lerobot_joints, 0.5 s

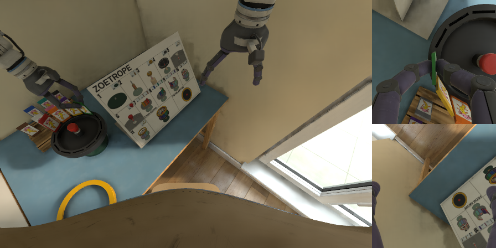R joints 124 9 -102 88 -84 32 78, 392 -118 1043, 0 0 -100, 0 100 0, 126, tips 0 -74 146, 0 74 147. L joints 112 52 -126 78 -64 35 109, 422 390 906, -2 -35 -94, -99 16 -3, 0, tips 0 8 146, 0 -7 146. Torso joints 475. Base. Camera 91 2 1328, 50 0 -86, 0 -100 0
{"right_j1.pos": 124.4, "right_j2.pos": 8.6, "right_j3.pos": -102.4, "right_j4.pos": 88.4, "right_j5.pos": -84.2, "right_j6.pos": 32.4, "right_j7.pos": 77.9, "right_grip.pos": 100, "right_thumb_x.pos": 0.0, "right_thumb_y.pos": -74.4, "right_thumb_z.pos": 146.1, "right_index_x.pos": 0.0, "right_index_y.pos": 73.7, "right_index_z.pos": 146.7, "left_j1.pos": 112.5, "left_j2.pos": 52.3, "left_j3.pos": -126.4, "left_j4.pos": 78.4, "left_j5.pos": -64.4, "left_j6.pos": 35.2, "left_j7.pos": 109.0, "left_grip.pos": 0, "left_thumb_x.pos": 0.0, "left_thumb_y.pos": 7.9, "left_thumb_z.pos": 145.7, "left_index_x.pos": 0.0, "left_index_y.pos": -7.1, "left_index_z.pos": 146.1, "t1.pos": 475.3, "forward.pos": 0.0, "left.pos": 0.0, "turn_left.pos": 0.0}

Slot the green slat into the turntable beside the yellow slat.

{"right_j1.pos": 124.4, "right_j2.pos": 8.6, "right_j3.pos": -102.4, "right_j4.pos": 88.4, "right_j5.pos": -84.2, "right_j6.pos": 32.4, "right_j7.pos": 77.9, "right_grip.pos": 100, "right_thumb_x.pos": 0.0, "right_thumb_y.pos": -74.4, "right_thumb_z.pos": 146.1, "right_index_x.pos": 0.0, "right_index_y.pos": 73.6, "right_index_z.pos": 146.8, "left_j1.pos": 112.3, "left_j2.pos": 56.3, "left_j3.pos": -124.0, "left_j4.pos": 80.1, "left_j5.pos": -64.6, "left_j6.pos": 32.1, "left_j7.pos": 115.9, "left_grip.pos": 0, "left_thumb_x.pos": 0.0, "left_thumb_y.pos": -2.6, "left_thumb_z.pos": 140.9, "left_index_x.pos": 0.0, "left_index_y.pos": 10.4, "left_index_z.pos": 137.4, "t1.pos": 475.3, "forward.pos": 0.0, "left.pos": 0.0, "turn_left.pos": 0.0}
